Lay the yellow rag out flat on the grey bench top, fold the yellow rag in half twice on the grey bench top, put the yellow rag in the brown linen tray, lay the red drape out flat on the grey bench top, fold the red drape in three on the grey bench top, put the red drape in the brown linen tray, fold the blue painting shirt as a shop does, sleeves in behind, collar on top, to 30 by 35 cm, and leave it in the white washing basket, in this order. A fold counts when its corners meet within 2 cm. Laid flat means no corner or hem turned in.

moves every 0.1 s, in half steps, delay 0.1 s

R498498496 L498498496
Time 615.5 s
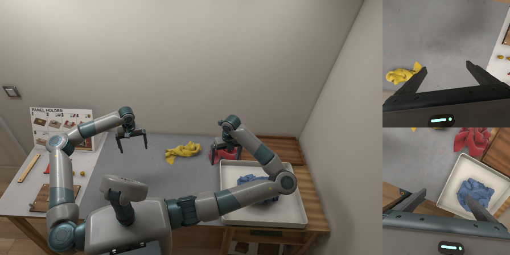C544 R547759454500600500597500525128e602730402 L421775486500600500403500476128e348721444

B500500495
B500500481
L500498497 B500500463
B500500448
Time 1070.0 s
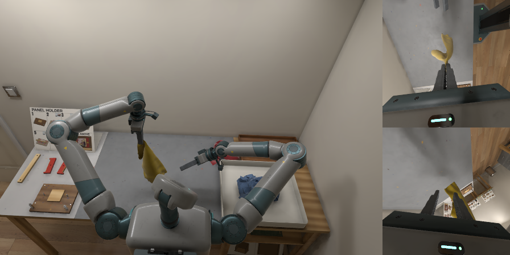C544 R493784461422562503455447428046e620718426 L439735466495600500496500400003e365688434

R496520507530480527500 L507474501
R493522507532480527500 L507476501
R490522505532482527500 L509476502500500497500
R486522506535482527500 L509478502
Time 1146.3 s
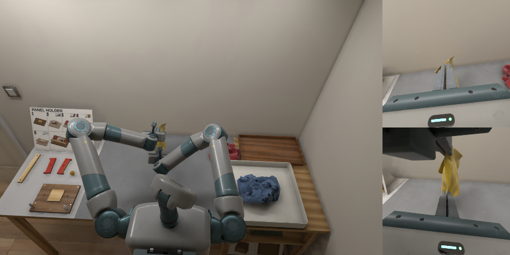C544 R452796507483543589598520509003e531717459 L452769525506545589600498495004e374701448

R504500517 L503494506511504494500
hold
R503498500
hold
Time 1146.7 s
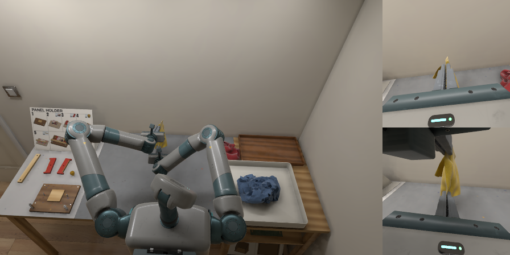C544 R452797510485539591598518509003e529718459 L452769526508541591600496493004e373704448

hold
hold
hold
R504498498 L504498498
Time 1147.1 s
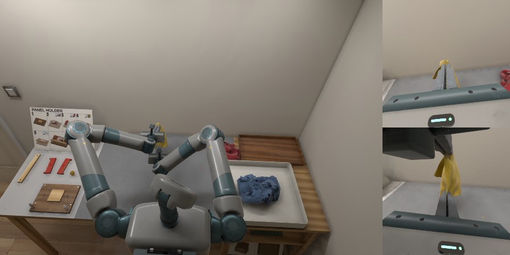C544 R452797510485539591598518509003e529719459 L452769526508541591600496493004e372704448

L507498498
hold
hold
hold
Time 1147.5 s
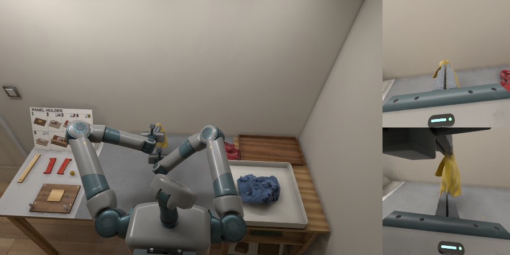C544 R452797510485539591598518509003e529719459 L453769526508541591600496493004e373704448

hold
hold
L501496499
hold
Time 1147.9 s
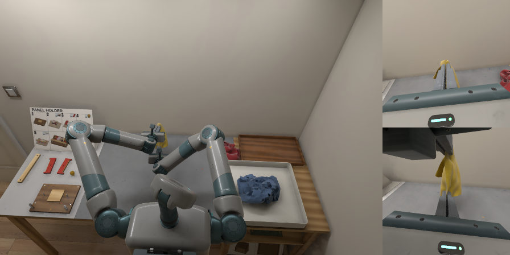C544 R452797510485539591598518509003e529719459 L453769526508541591600496493004e373704448

hold
hold
hold
hold
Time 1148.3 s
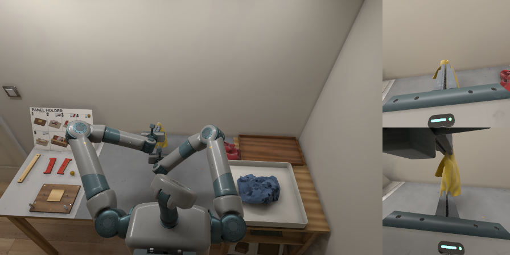C544 R452797510485539591598518509003e529719459 L453769526508541591600496493004e373704448

hold
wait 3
R501496499500500500540
R501496499500500500540
R501496499500500500531
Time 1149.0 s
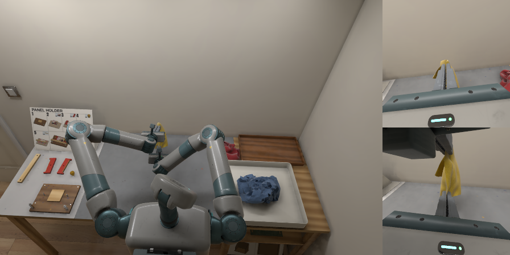C544 R452797510485539591598518509014e529719459 L453769526508541591600496493004e373704448

hold
hold
hold
hold
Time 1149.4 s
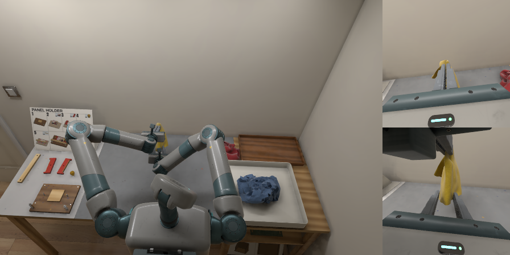C544 R452797510485539591598518509045e529718459 L453769526508541591600496493004e373704448

hold
R503498497
hold
hold
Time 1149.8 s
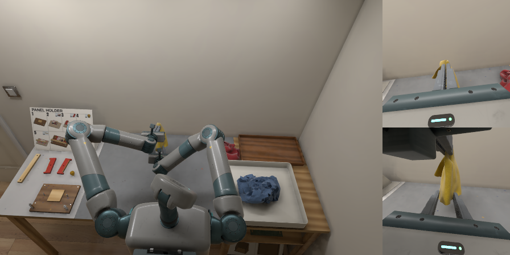C544 R452797510485539591598518509045e529718459 L453769526508541591600496493004e373704448

hold
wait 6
R504498498501502501526
R508498497
R511498497500502500500
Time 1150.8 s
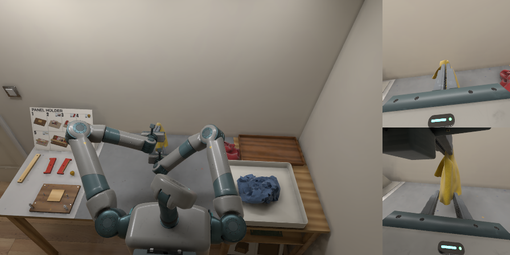C544 R453797510485539591598519508070e529719459 L453769526508541591600496493004e373704448

R514498494500502497500
R517496494
R517496491500502497500
R515496492501502499500
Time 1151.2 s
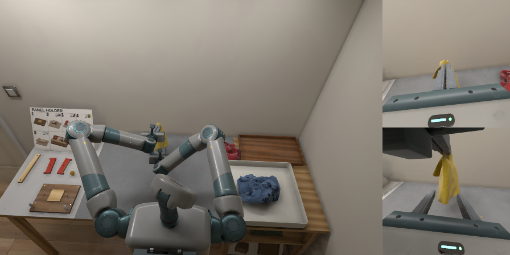C544 R454797509486539591598518507071e529718459 L453769526508541591600496493004e373704448

R511498494
hold
hold
R503498497
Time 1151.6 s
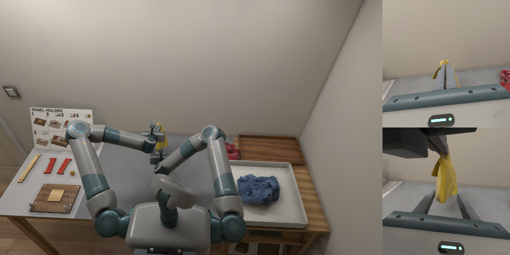C544 R456796508487538591598517507071e530718459 L453769526508541591600496493004e373704448

hold
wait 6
R509494490494500503486 L498492493500506500500
R520492478487496505500 L495484487500514500500e458512478
R535488462479492508500 L488470481500524500500e423524457
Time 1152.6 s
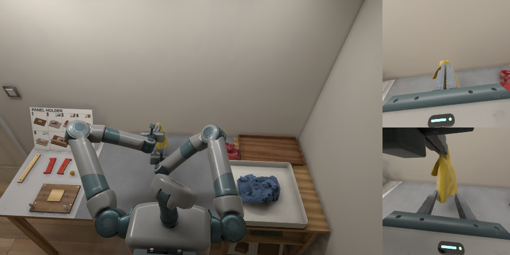C544 R457796507487541590598518506057e532717459 L452768526511541591599496490004e371704447

R545488444472488513500 L483460474499534499500e398534440
R552488439467486516500 L480456471500540497500e388542428
R551486438464484519500 L480456471501542499500e392544423
R544490443464484522500 L480462471503542500500e403546425
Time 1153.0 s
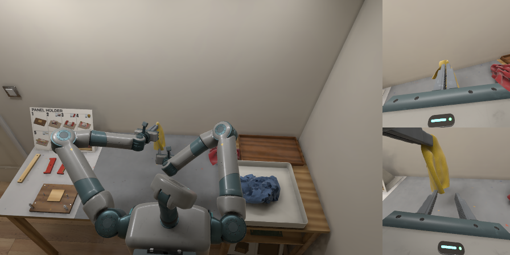C544 R464795499477553581596527510057e549711458 L449762522528542586596495471004e354709436

R537494447464484522500 L479464473503540500500
R529498453466482523500 L479468473503536500500e432528432
R525500458466480523500 L482470473503534500500
R519500461467478524500e608504471 L483474471503532500500e455512446
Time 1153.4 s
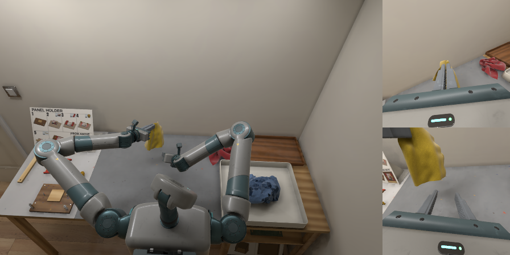C544 R469794492464563569591539512057e564710456 L446758519544541580589496454004e344713427

R515498465470478524500 L485476472503530500500
R511498467473476524500 L482480473501528499500e471494452
R508498467474474525500 L482482473500528500500e477486454
R508496470477474525500 L483480474499528499500e485474460
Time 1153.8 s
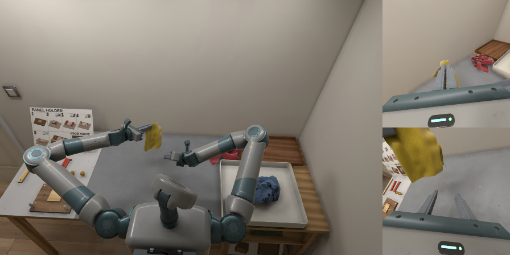C544 R471794486448568552584553515057e580711451 L443755514556540572580496440004e337714418

R509496473478474524500 L485478475499526499500e494458465
R509496476483476522500 L488480478499522499500e499454472
R508498480487480520500 L488484481501518499500
R508498483490482517500 L491488486501516499500
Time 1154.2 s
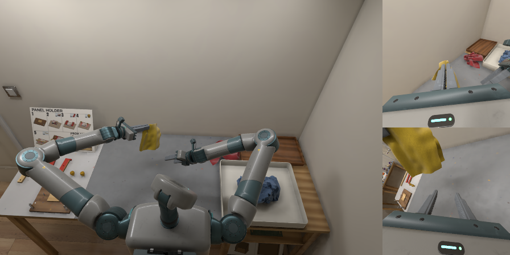C544 R472794482432564535572566520057e593713445 L440752510567540562569495428004e334708410

R508498485491484516500 L491490486501514499500
R505496486492480520500 L491490481500518500500
R505498486494478524500 L486490471500524500500
R503498484500474530500 L483488465500530503500
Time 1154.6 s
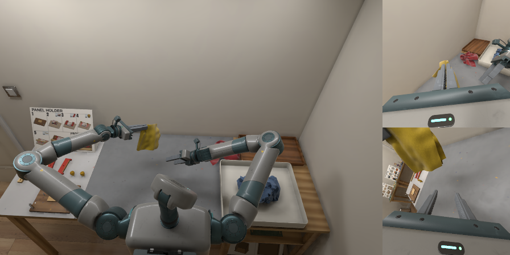C544 R473794480422558524562574524057e598714443 L437751508572540556563495422004e331716408

R504498487506474532500 L480486463500532503500
R502496491513474533500 L478486461502534504500
R501498496517476532500 L477488463503532503500
R497498497521478530500 L477490463503532503500
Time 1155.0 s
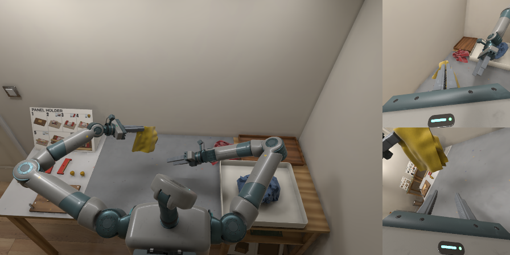C544 R473794478410542515544582536057e604726442 L433749503580542543548496413004e327725406

R493498499525480529500e518592498 L480492466503530503500
R489498498530482527500e513586498 L482492470501528501500e502510507
R489498498534484525500e508582500 L485492472501526501500
R489496498535488524500 L486490474501526501500
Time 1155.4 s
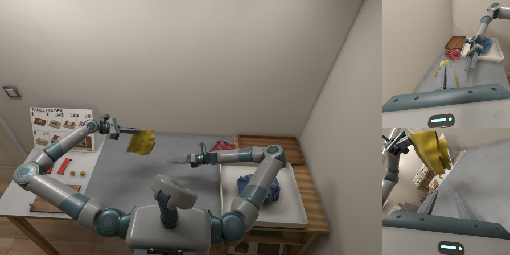C544 R471794479404526510527581552057e607739442 L430748498586542530534498406004e327728406

R487498496536488522500e497576500 L486492474501524501500
R483496498536490522500e492568503 L487494475500524500500
R480496498538490521500 L486494477500522500500
R479498500539494519500 L488496478500522500500
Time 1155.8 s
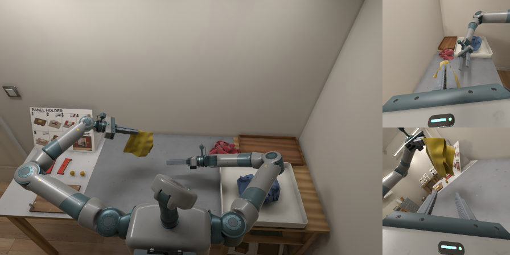C544 R469794478401514507515572567057e607748441 L427748495588542520523498403004e327729407

R479496500541494518500e485564502 L489494479500520500500
R480496501542496516500e480554504 L490496478500520500500
R480496501542498516500 L489494479499518499500
R479498500540500515500 L489496479499518499500
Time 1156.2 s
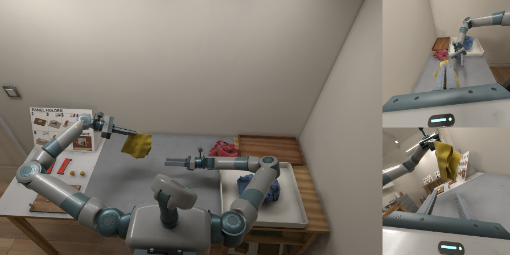C544 R465793479400503506506556583057e605758442 L425747492590542510512498401004e328729408

R477500498542500514500e478552504 L491498481499518499500
R477500501542500514500e475542507 L493498480499516499500
R479500502543502512500 L492496482499516499500
R476498503543502512500 L492496482499516499500
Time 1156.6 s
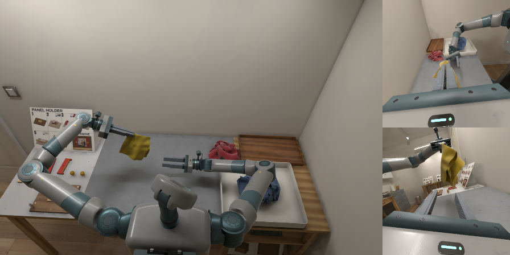C544 R461794479400493505502532595057e600768442 L423747489591541500501497400004e329730410

R476498500542504511500 L492496482497516500500
R482498499534504510500 L495498485497514500500
R484500499527504506500 L498498487
L500498492
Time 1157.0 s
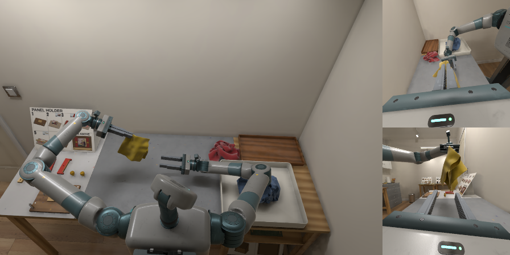C544 R458794480401488505503514599057e598774442 L422747487591541493494496400004e330730412

R496498499509502502500 L500498494500502500500
hold
hold
L503498497
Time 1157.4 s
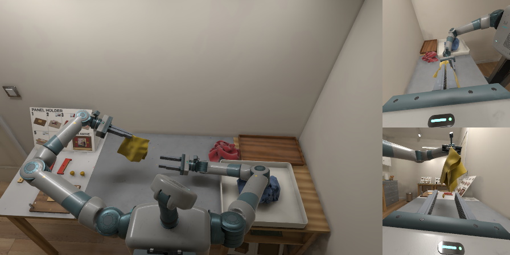C544 R456794480401486505504509600057e597777442 L421747486591541492493496400004e330730413

hold
hold
hold
hold
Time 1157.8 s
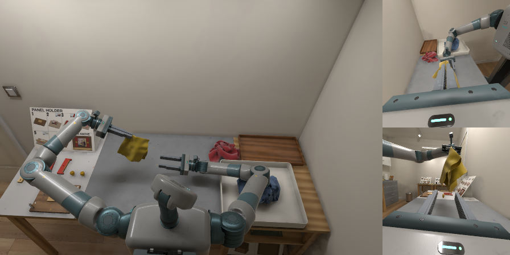C544 R456794480401486505504509600057e597777442 L421747486591541492493496400004e330730413

hold
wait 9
R496498499501500501467
R487496499
R473496503503500506500
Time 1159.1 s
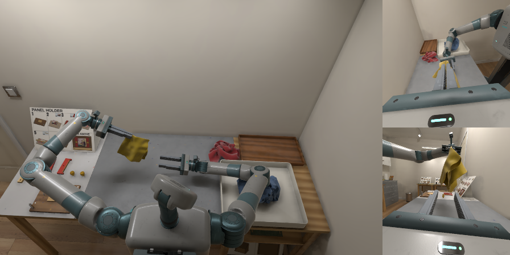C544 R456794480401486505504508600023e596778442 L421747486591541492493496400004e330730413

R461492505503500508500
R452492505505500510500e450526517
R449490505505500510500
R448490507506502508500
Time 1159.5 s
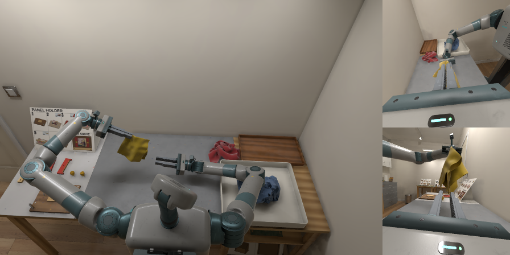C544 R450793481402482504503507600024e591781443 L421747486591541492493496400004e330730413

R451490507505502510500
R459490506506502508500
R470492503
R483494501
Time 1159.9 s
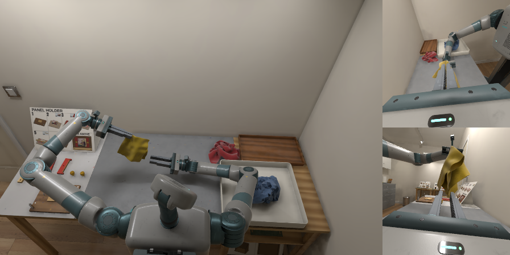C544 R441792483403477504503503600024e582785446 L421747486591541492493496400004e330730413

R493496499500500503500
hold
hold
hold
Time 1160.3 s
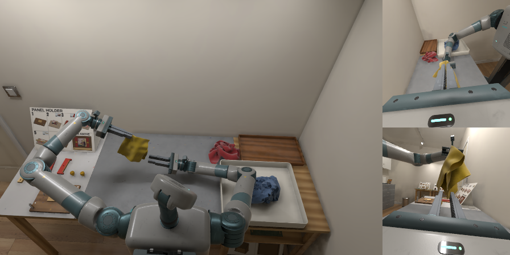C544 R440792483403476504503503600024e581786446 L421747486591541492493496400004e330730413

R497496497
R491492498
R481490497
R474488498
R467488497
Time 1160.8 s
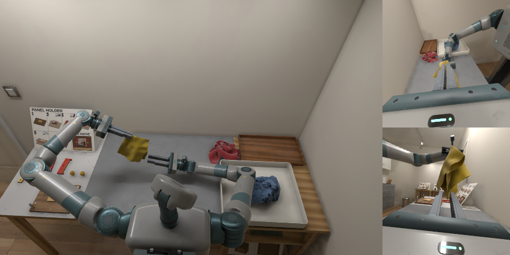C544 R439791483403476504503504600024e580786446 L421747486591541492493496400004e330730413

R464488497
R464488497
R467488497500502500500
R473488497
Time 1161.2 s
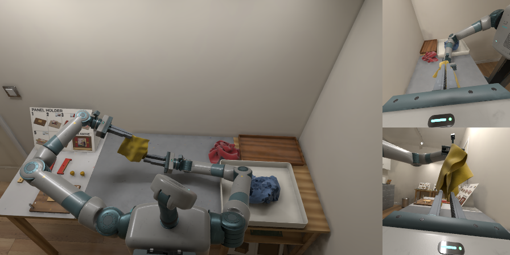C544 R432789483403476504503504600024e574787448 L421747486591541492493496400004e330730413

R481492497
R489494498
hold
hold
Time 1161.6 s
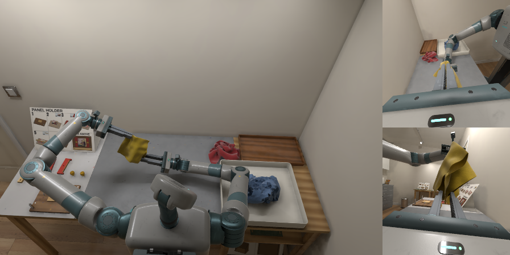C544 R429788483403476505504504600024e572788448 L421747486591541492493496400004e330730413

hold
hold
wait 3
R503498497500500500490
R503498497500500500490
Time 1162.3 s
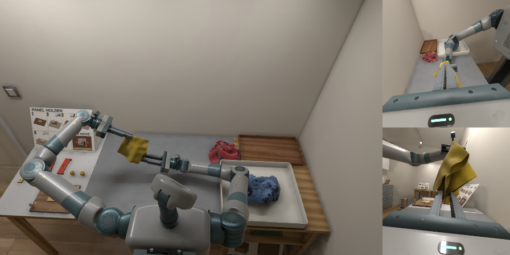C544 R429788483403476505504504600013e572788448 L421747486591541492493496400004e330730413

R503498497500500500494
R503498497500500500493
R503498497500500500494
R501498499500500500495
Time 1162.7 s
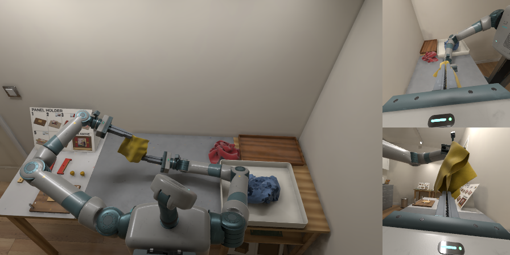C544 R429788483403476505504504600003e572788448 L421747486591541492493496400004e330730413

hold
hold
hold
R503496497
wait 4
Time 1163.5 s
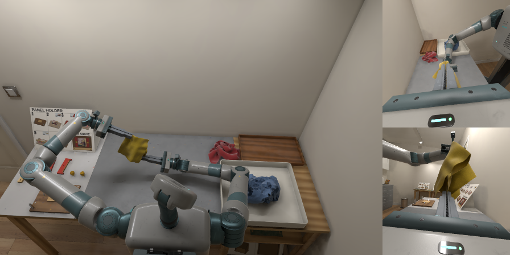C544 R429788483403476505504504600002e572788448 L421747486591541492493496400004e330730413

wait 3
R506498497497502500500
R511496497490506499500
R522496493482514499500
R532492489473518500500 L504496498
R539490487469522501500
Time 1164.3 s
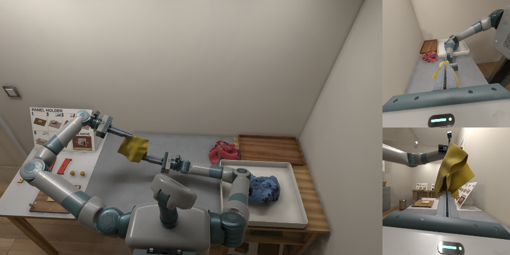C544 R431788483403477511509510599002e574790447 L421747486591541492493496400004e330730413

R540486488468522503500 L504496496
R540486488466520504500
R542484487463518505500 L504498496
R542480487463516505500 L504498496
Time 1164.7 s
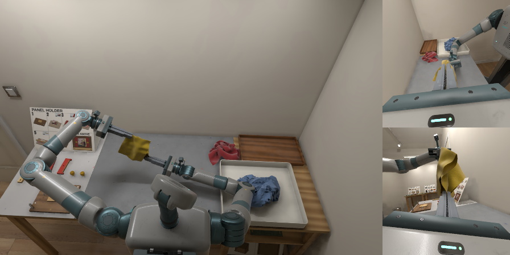C544 R437785481406480528521530593002e579809431 L422747486591541492493496400004e330730413

R501498499500500500500 L503498497
hold
hold
hold
